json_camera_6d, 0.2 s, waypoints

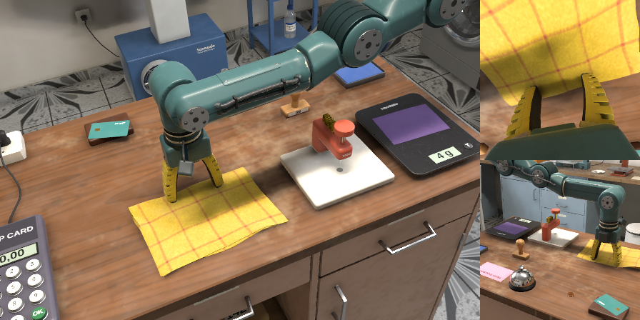R -88 55 921, 7 73 68, -92 31 -23, 71. Base. Camera 673, -7 -72 -69
{"arm": {"position": [-0.088, 0.055, 0.921], "rotation": [0.378, 0.609, -0.698, -0.923, 0.307, -0.233], "gripper": 0.071}, "base": [0.000, 0.000, 0.000]}

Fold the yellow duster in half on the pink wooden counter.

{"arm": {"position": [-0.086, 0.058, 0.927], "rotation": [0.378, 0.613, -0.694, -0.923, 0.307, -0.232], "gripper": 0.070}, "base": [0.000, 0.000, 0.000]}
